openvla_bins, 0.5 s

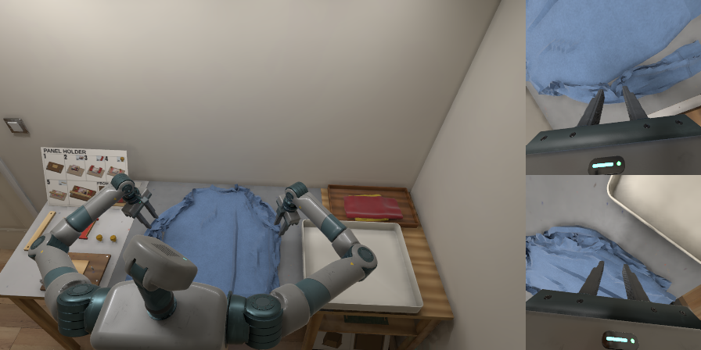R 72 233 1505, -22 64 74, 35 76 -55, 44. L -496 206 1523, 20 66 73, -38 74 -56, 44. Base. Camera 1349, 2 -71 -70

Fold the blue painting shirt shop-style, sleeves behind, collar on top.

128 129 124 129 128 128 87 128 129 124 129 128 128 88 50 120 128
